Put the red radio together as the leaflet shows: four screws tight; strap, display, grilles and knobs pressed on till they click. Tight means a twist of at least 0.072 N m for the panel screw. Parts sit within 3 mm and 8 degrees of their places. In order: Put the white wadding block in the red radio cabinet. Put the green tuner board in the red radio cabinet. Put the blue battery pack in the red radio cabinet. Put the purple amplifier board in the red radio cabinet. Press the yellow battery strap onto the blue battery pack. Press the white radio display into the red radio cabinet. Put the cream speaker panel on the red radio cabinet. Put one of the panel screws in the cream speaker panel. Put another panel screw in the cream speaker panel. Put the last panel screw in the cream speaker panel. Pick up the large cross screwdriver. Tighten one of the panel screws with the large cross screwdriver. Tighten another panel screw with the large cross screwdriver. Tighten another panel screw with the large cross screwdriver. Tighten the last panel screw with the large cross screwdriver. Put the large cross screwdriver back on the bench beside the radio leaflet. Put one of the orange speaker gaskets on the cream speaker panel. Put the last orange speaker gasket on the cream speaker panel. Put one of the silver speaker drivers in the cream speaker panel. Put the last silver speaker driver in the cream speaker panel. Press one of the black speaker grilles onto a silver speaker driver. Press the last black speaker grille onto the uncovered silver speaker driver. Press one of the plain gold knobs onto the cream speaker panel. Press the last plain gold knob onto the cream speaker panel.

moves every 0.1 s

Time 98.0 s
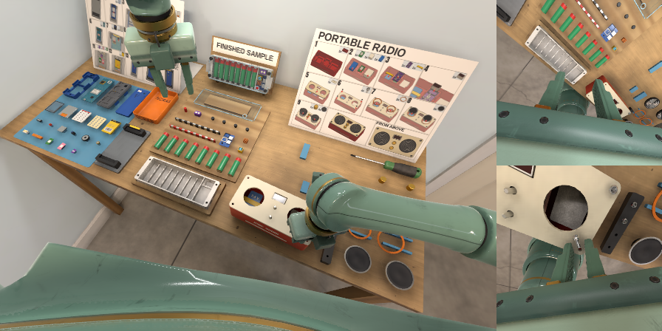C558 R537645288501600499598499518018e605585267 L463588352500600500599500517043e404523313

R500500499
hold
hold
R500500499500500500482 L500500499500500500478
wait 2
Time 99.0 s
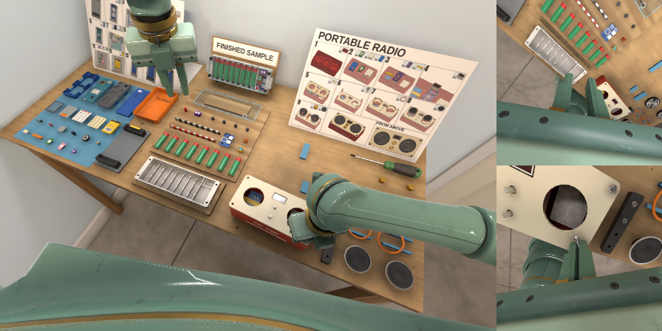C558 R537644288501600499598499518003e605585267 L464588351500600500599500516021e404523313

R500485503505499502500 L519504488500505500500
R498482506511499503500 L522504485500506500500
R498484508515499504500 L525505483500507500500
R497489509517499504500 L526505482500507500500
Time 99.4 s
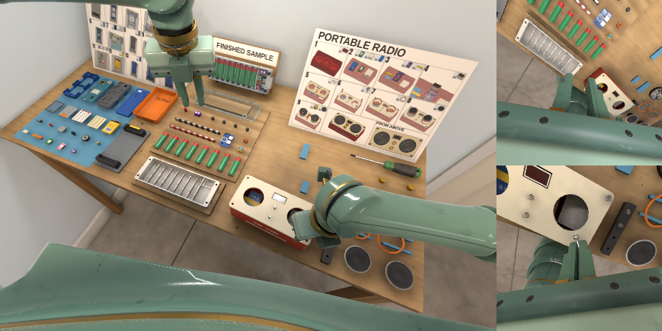C558 R536638290497599513598500520003e608584266 L474590346500600500600500506021e409523316

R498492510518499504500 L527506482500507500500
R497492510518499504500 L528506481500508499500
R498491509518499505500 L528505481500508499500
R497491509518498505500 L527505482500508500500
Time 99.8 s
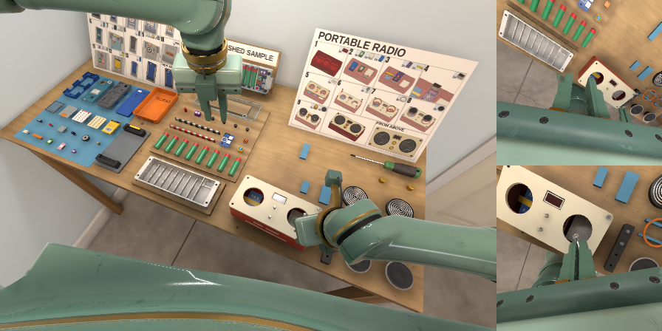C558 R535634295490592539598501522003e611586259 L486593338500600500600500495021e418523319

R497491509518498504500 L528506481500508500500
R498490509518499504500 L528506481500508499500
R498490508518499505500 L527505482500508499500
R497490508517499505500 L527505482500507500500
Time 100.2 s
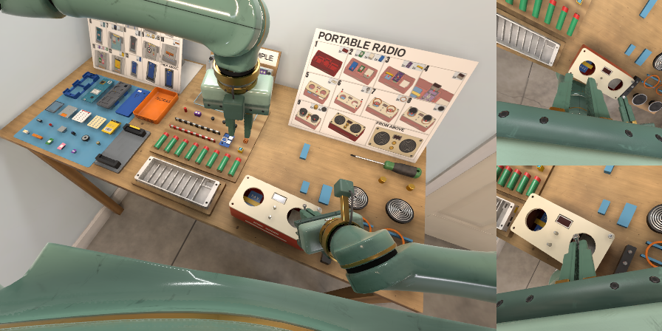C558 R534630299483577561597502524003e614587253 L498596330500600500598500483021e429524322

R497489508518499505500 L528506482500507500500
R498489508518498505500 L528506482500508500500
R498489508518498504500e505498493 L527505481500508499500
R498489508518499504500e503499494 L527505481500508499500
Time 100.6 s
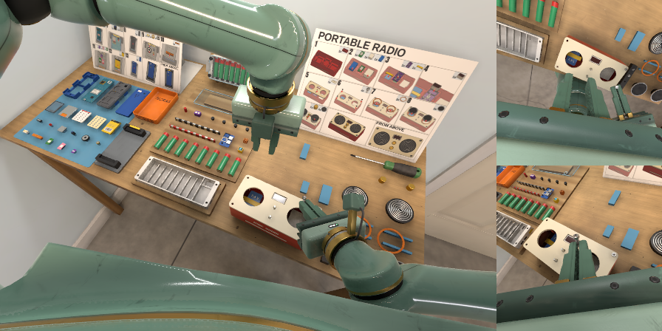C558 R533625302477557579596502527003e616587248 L510598322500600500596500471021e441526324

R497489508518499505500e502501493 L528506482500508500500
R498489507518499505500e501502493 L528506482500508500500
R498488506518499504500e500503495 L526505483500507499500
R498488506518498504500 L523504484500506499500
